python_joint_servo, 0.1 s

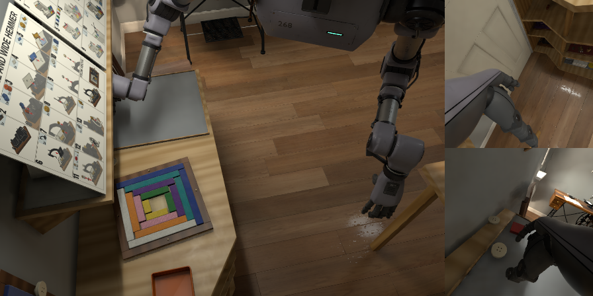R joints -36 48 81 19 -72 161, 111 -703 865, 17 -20 -97, -83 -56 -3, 38, tips 15 10 124, 24 83 125, 5 43 74, -11 40 66, -27 38 60. L joints -32 9 126 6 -80 6, 223 299 915, -38 -1 -92, -92 -1 38, 96, tips 15 12 123, 26 -105 124, 5 -106 125, -16 -106 122, -40 -102 103. Torso joints 705. Base. Camera 823 38 1881, -53 -20 -82, -33 95 -3
right.servo_j([-0.631, 0.845, 1.412, 0.332, -1.251, 2.802])
right.gripper.move(0.038)
right.move_thumb(0.015, 0.010, 0.124)
right.move_index(0.024, 0.083, 0.125)
right.move_middle(0.005, 0.043, 0.074)
right.move_ring(-0.011, 0.040, 0.066)
right.move_little(-0.027, 0.038, 0.060)
left.servo_j([-0.554, 0.155, 2.201, 0.107, -1.392, 0.104])
left.gripper.move(0.096)
left.move_thumb(0.015, 0.012, 0.123)
left.move_index(0.026, -0.105, 0.124)
left.move_middle(0.005, -0.106, 0.125)
left.move_ring(-0.016, -0.106, 0.122)
left.move_little(-0.040, -0.102, 0.103)
torso.move(0.705)
base.move(0.000, 0.000, 0.000)

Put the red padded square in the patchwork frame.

right.servo_j([-0.712, 0.900, 1.327, 0.394, -1.101, 2.795])
right.move_index(0.024, 0.082, 0.125)
right.move_ring(-0.011, 0.040, 0.065)
right.move_little(-0.027, 0.038, 0.059)
left.servo_j([-0.554, 0.154, 2.201, 0.104, -1.392, 0.103])
